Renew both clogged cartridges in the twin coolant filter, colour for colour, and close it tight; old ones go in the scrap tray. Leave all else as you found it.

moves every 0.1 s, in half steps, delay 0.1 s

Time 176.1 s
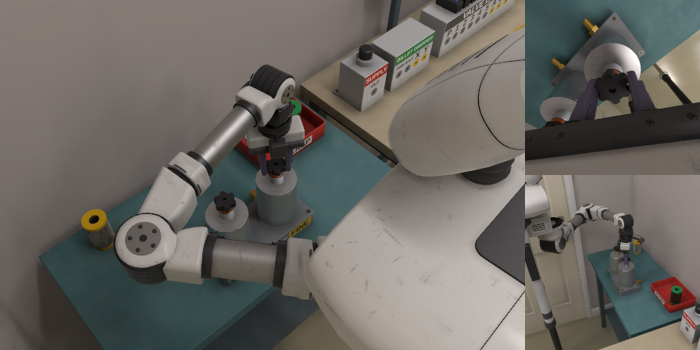C551 R497723436500600500598500521040e448676360

R500500500500390500500
R500500500500384500500
R500500500500384500500
R500500500500384500500
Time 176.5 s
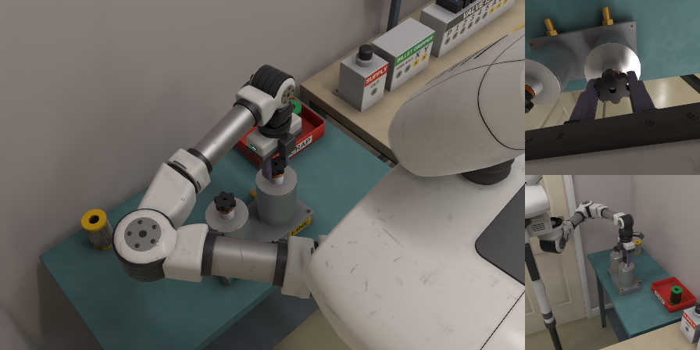C551 R497723436500600500563500578040e449672359

R500500500500384500500
R500500500500384500500
R500500500500384500500
R502500501500386500500
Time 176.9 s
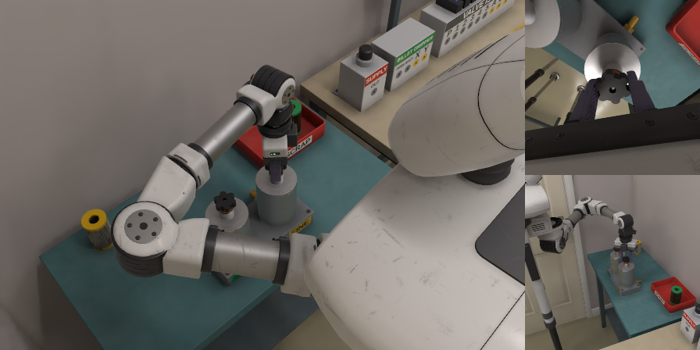C551 R496722436500600500487500599040e450666358

R502500501500386500500
R500500503500384500500e506474499
R500500503500384500500
R500498503500384500500
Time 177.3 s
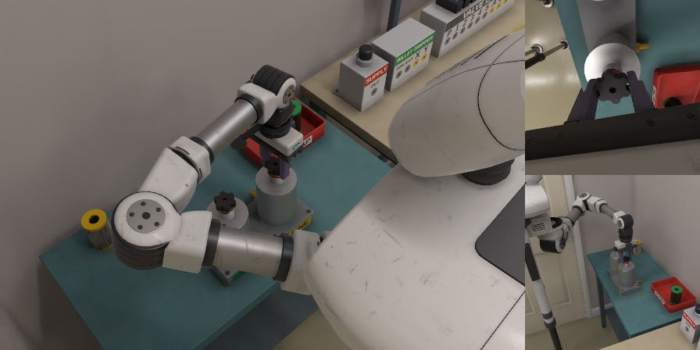C551 R496722436500600500420500560040e451659358

R500498503500384500500
R500498503500384500500e504484498
R500498503500384500500e499504502
R500498503501384498500
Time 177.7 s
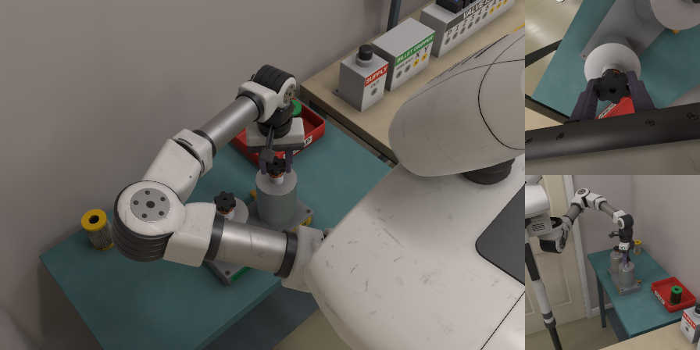C551 R496722436500600500401500484040e453654357

R500498503501384498500e500502500
R499498504500384500500e499502502
R497498503500384500500e500500500
R497498503500384500500e497508500
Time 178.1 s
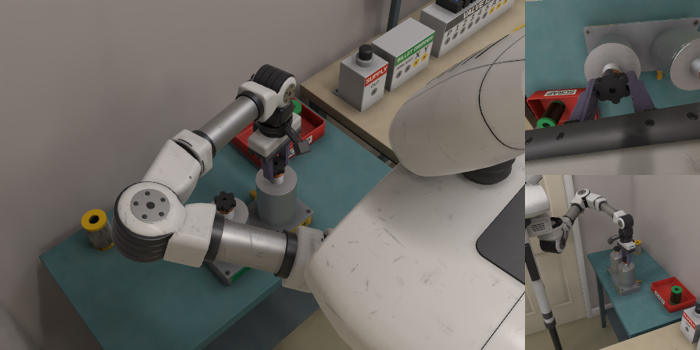C551 R497722436500600500444500417040e453654358

R499498502500384500500
R499498502500386500500
R499498502500386500500e513466497
R499498502502392501500
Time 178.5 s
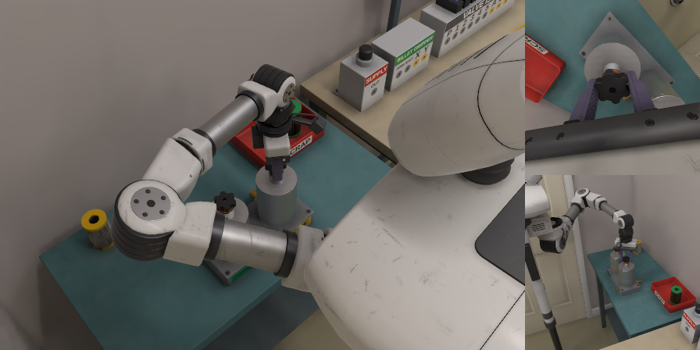C551 R497722436500600500520500402040e453652357

R499498502502428501500
R499498502500470500500
hold
hold
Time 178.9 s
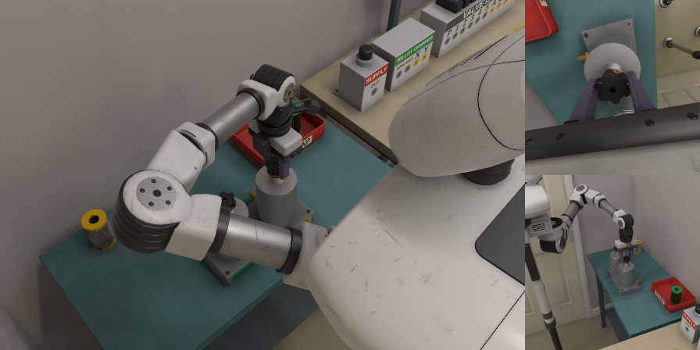C551 R497722436500600500566500425040e455648357

R499498502502500501514
hold
hold
hold
hold
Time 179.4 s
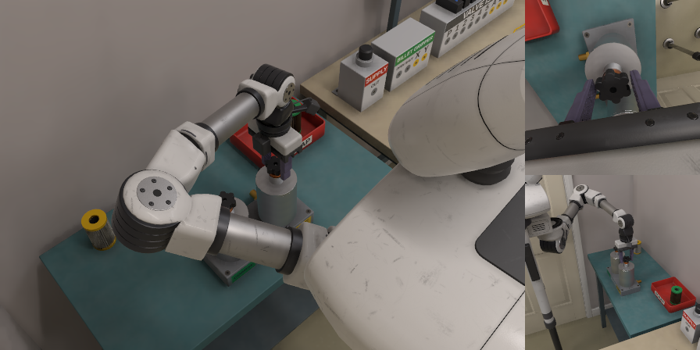C551 R497722436500600501566500425054e455647357

hold
R500502500500508500500
R500500500500546500500
R500500500500586500500
R500500500500610500500e485542503
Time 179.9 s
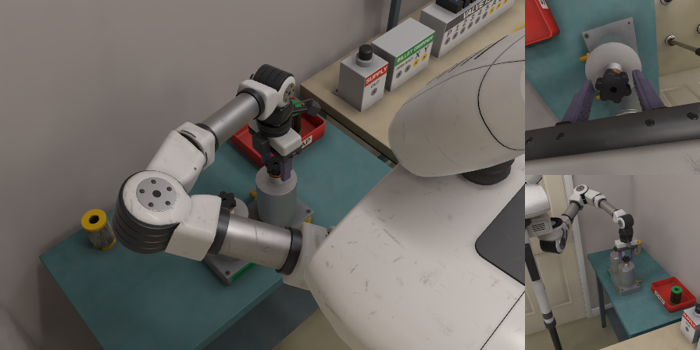C551 R497722436500600501557501418054e455648357

R500502497500614500500
R500500500500616500500
R500500500500616500500
R500500500500616500500
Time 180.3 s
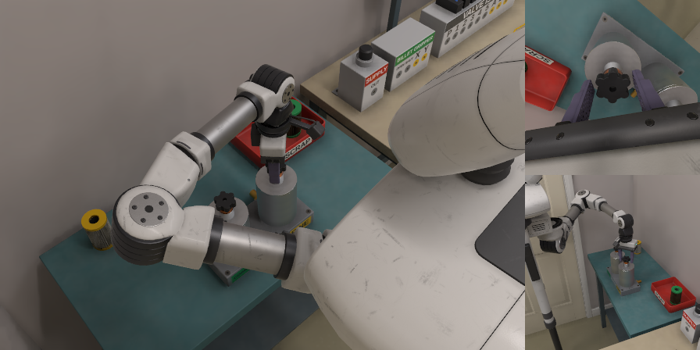C551 R496722436501600501483501401054e452656357

R500500500500616500500
R500500500500616500500e492538509
R500500500500614500500
R500502500500614500500
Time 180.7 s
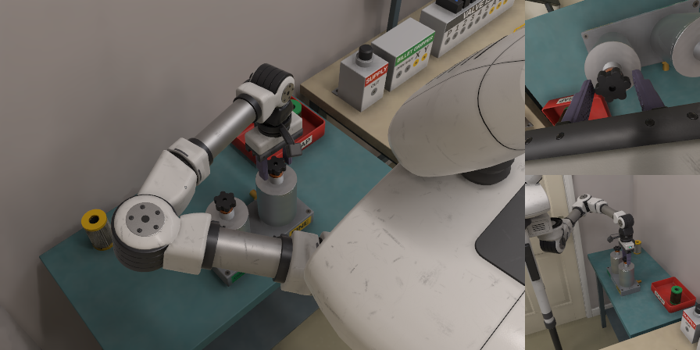C551 R496722436501600500423501436054e450663358

R500502500502616501500
R500500500502616501500
R500500500500616500500
R500500500500614500500
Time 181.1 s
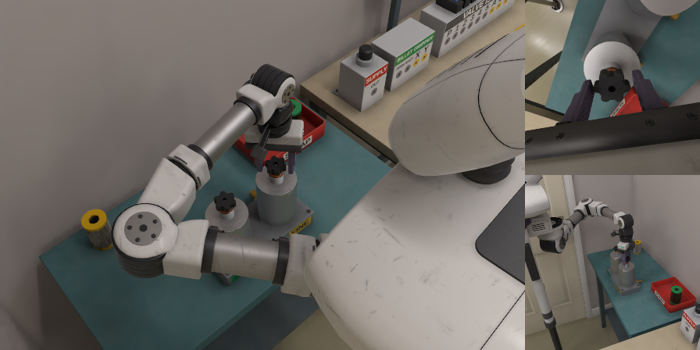C551 R496722436500600500402500521054e449669359

R500500500500614500500e498528506
R500500500500616500500
R500500500500616500500
R500500500500616500500
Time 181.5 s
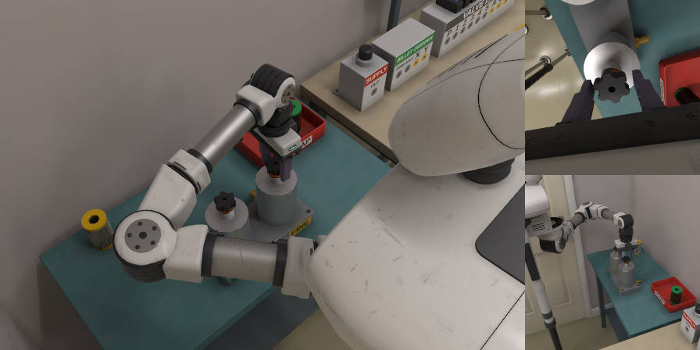C551 R496722436500600500447500585054e449675360

R500500500500616500500e502500504
R500500500499616502500e502484501
R500500500499614502500
R501500498500614500500
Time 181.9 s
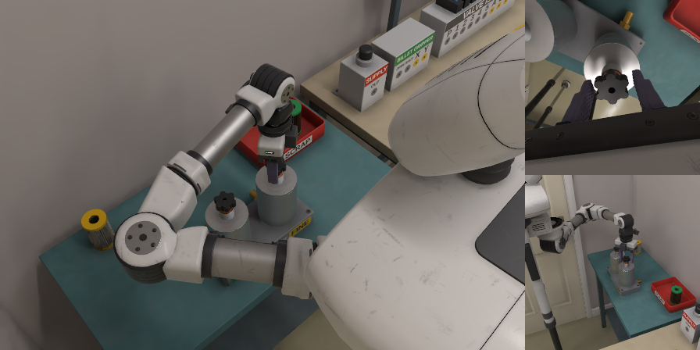C551 R496722436500600500525501597054e449675360

R500500500501616498500
R500500500500616500500e500492497
R500500500500608500500e503480500
R500500500500570500500
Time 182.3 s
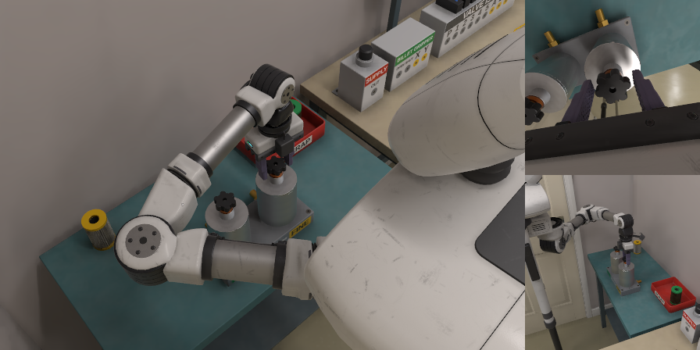C551 R497722436500600500587500549054e448677360

R500500500500530500500
hold
hold
hold
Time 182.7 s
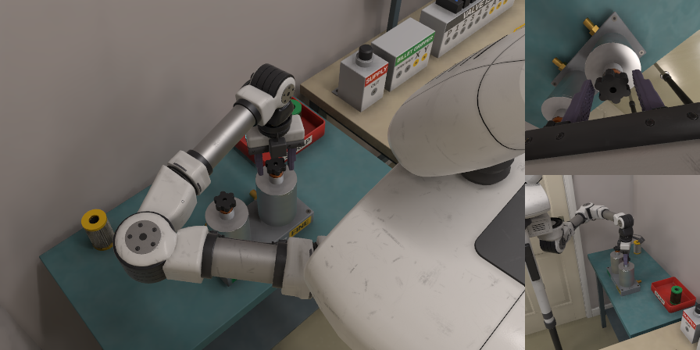C551 R497722436499600500598501519054e449675360

hold
R500500500500500500460
R500500500500500500460
R500500500500500500460
hold
R500500500500500500460
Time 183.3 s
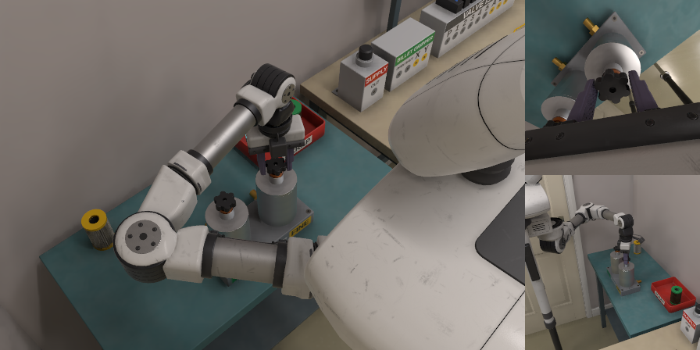C551 R497722436499600500598501519041e449675360

R500500500500500500490
R500500500500476500490
R500500500500432500490
R500500500500398500500
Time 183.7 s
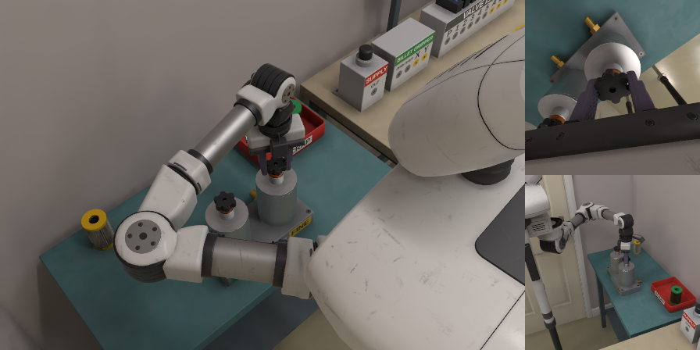C551 R497722436499600500597501524040e449675360

R500500500500386500500
R500500500500384500500
R500500500500384500500
R500500500500384500500
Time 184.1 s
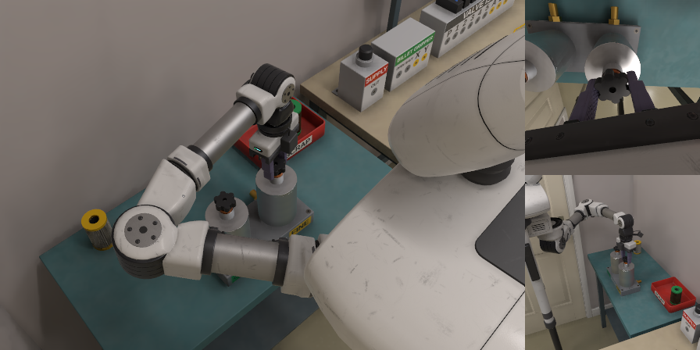C551 R497722436500600500546501589040e449670359

R500500500500386500500
R500500500500386500500
R502500501500384500500
R502500501500384500500
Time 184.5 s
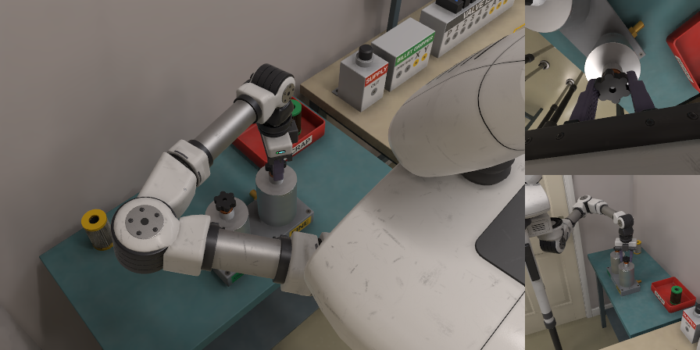C551 R496722436500600499468501595040e450664358

R502500501500384500500
R500500503500384500500
R500500503500384500500
R500500503500384500500e508474499
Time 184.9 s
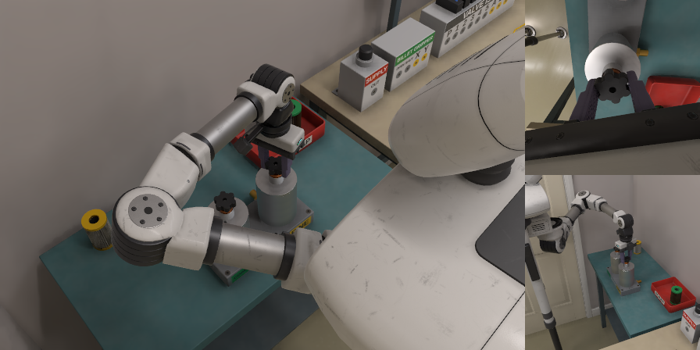C551 R496722436501600499410501543040e452657357

R500500503500384500500e499502502
R500500503500384500500e499504502
R500500503500386500500e500502503
R500500503500386500500e499506502
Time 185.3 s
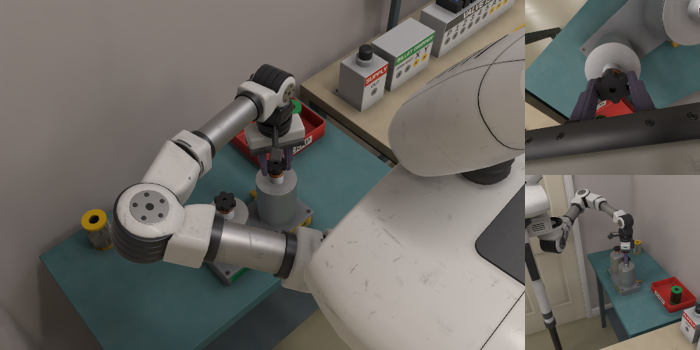C551 R497722436501600500407501464040e453654357

R499500502500384500500
R499500502500384500500e502494501
R499500502500384500500e499504502
R499500502500384500500
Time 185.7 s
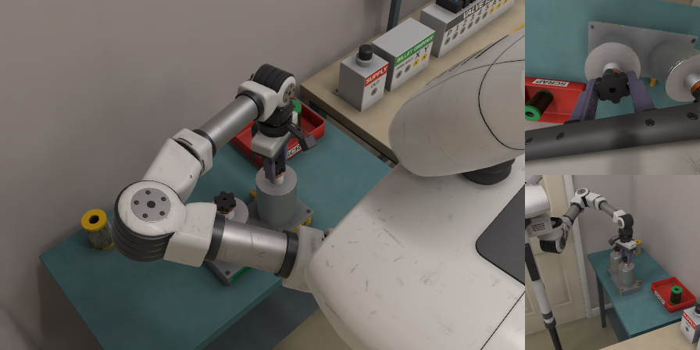C551 R497722436500600500452501412040e453653357

R499500502500384500500e499504502
R499500502500384500500e499506502
R499500502500384500500
R499500502500408500500
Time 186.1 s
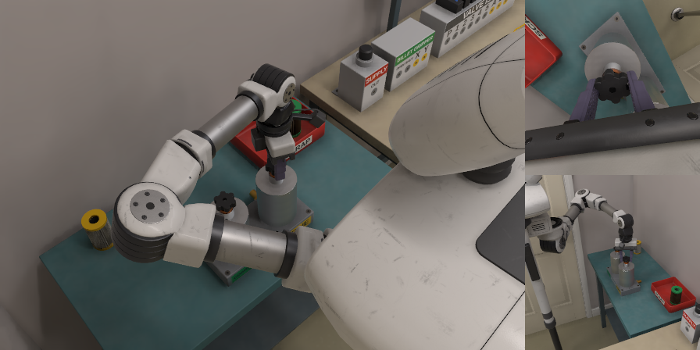C551 R497722436500600501539501408040e453654357

R499500502500452500500
R499500502500486500500
hold
hold
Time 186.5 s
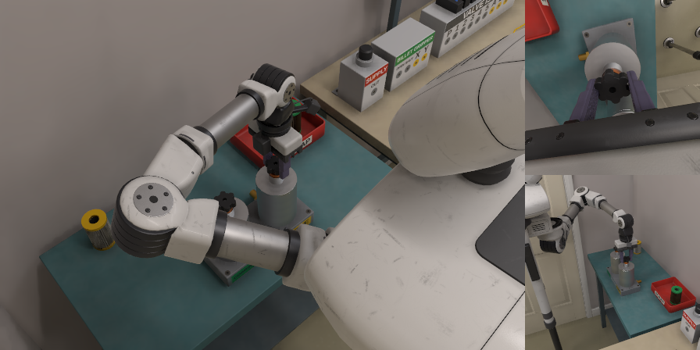C551 R497722436500600501566501425040e454651357

R500500500500500500514
hold
hold
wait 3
R500500500500508500500
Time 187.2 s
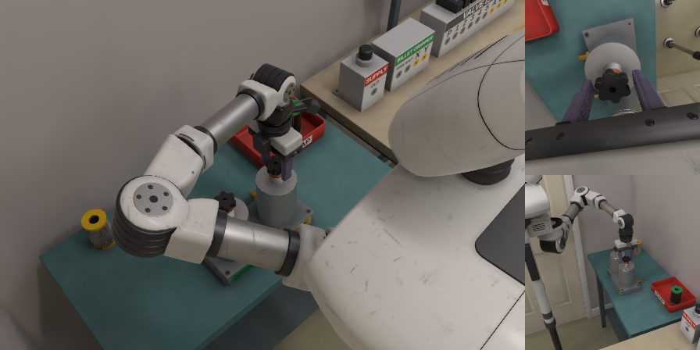C551 R497722436500600501566501425054e454650357

R500500500500544500500
R500500500500586500500e487536503
R500502500500610500500
R499502502500616500500
